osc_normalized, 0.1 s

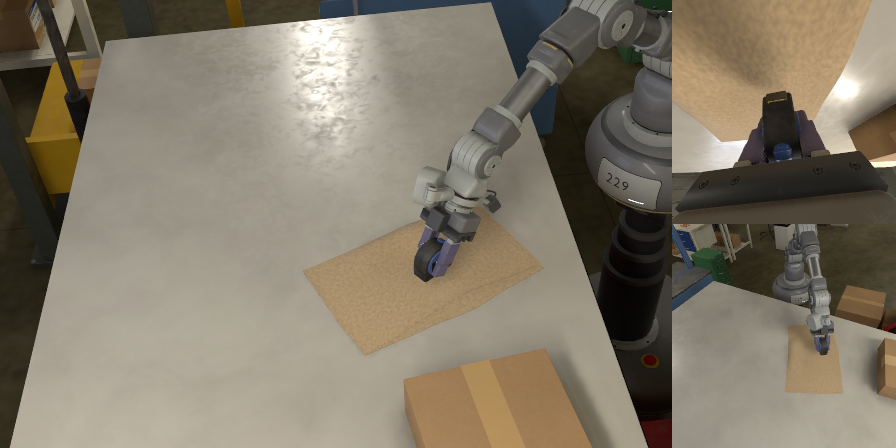R 737 -105 66, 50 -8 -86, 16 99 0, 36. Camera 1635 591 1279, -50 -52 -69, -66 74 -8

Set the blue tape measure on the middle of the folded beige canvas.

[-0.015, -0.040, -0.043, 0.000, -0.001, -0.007, 0.31]
